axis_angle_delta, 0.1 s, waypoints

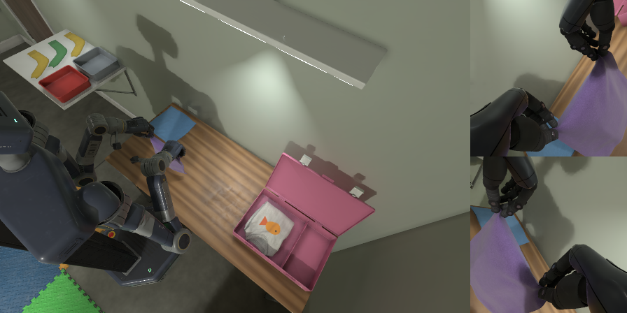R 413 -113 232, 25 0 -97, 85 47 22, 0, tips 15 37 126, 21 52 126, 4 53 126, -12 47 121, -27 49 109. L 412 56 232, 25 0 -97, -86 47 -22, 0, tips 15 -41 125, 22 -56 126, 3 -53 126, -13 -47 122, -28 -49 109. Base. Camera 118 -602 1161, 43 25 -87, 59 -81 6

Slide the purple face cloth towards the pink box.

right position: 2.8 -3.7 -0.1; rotation: 0.02 1.00 0.00 4.5; gripper: 0.0; thumb: 0.2 1.8 -0.6; index: -0.1 -1.1 -0.4; middle: 0.0 -0.3 -0.2; ring: 0.0 0.0 0.0; little: 0.0 0.0 0.0
left position: 2.8 -3.6 -0.1; rotation: 0.00 1.00 0.02 4.7; thumb: 0.1 -1.4 -0.5; index: -0.1 0.8 -0.3; middle: 0.1 0.6 -0.3; ring: 0.0 0.0 0.0; little: 0.0 0.0 0.0
base: 0.0 0.1 0.0
